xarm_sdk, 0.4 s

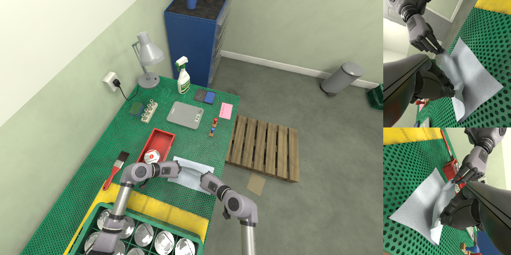R 315 -64 68, 48 -1 -88, 19 98 9, 0, tips 14 42 125, 21 51 126, 5 49 126, -12 43 56, -28 40 51. L 349 106 67, 45 -14 -88, 13 99 -9, 0, tips 16 -41 126, 21 -54 127, 5 -46 124, -12 -43 56, -28 -40 51. Base. Head 6 63. Camera 222 7 823, 44 5 -89, 11 -99 0
right.set_servo_cartesian([314.7, -64.0, 68.1, 174.1, 28.0, 166.2])
right.set_gripper_position(0)
right.move_thumb(14.0, 41.6, 124.9)
right.move_index(20.7, 50.9, 125.8)
right.move_middle(5.0, 49.3, 125.7)
right.move_ring(-11.8, 43.2, 55.6)
right.move_little(-27.7, 39.8, 50.7)
left.set_servo_cartesian([349.5, 105.7, 67.2, -173.9, 27.9, 175.3])
left.set_gripper_position(0)
left.move_thumb(15.5, -41.3, 125.7)
left.move_index(21.0, -54.1, 126.7)
left.move_middle(5.0, -46.3, 124.3)
left.move_ring(-11.8, -42.7, 55.6)
left.move_little(-27.7, -39.8, 50.9)
base.move(0.0, 0.0, 0.0)
head.move(6.5, 63.5)

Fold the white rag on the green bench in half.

right.set_servo_cartesian([269.5, -57.3, 27.5, 173.6, 33.4, 166.1])
right.move_thumb(21.1, 82.6, 101.4)
right.move_index(18.8, 28.6, 115.0)
right.move_middle(5.0, 29.7, 113.0)
right.move_ring(-11.6, 43.3, 55.6)
right.move_little(-27.3, 39.2, 51.5)
left.set_servo_cartesian([306.4, 113.4, 27.1, -173.5, 33.2, 175.5])
left.move_thumb(21.5, -84.4, 101.1)
left.move_index(18.8, -29.6, 115.0)
left.move_middle(5.0, -29.3, 112.7)
left.move_ring(-11.6, -42.5, 55.8)
left.move_little(-27.5, -39.8, 51.1)
base.move(0.0, -0.1, 0.0)
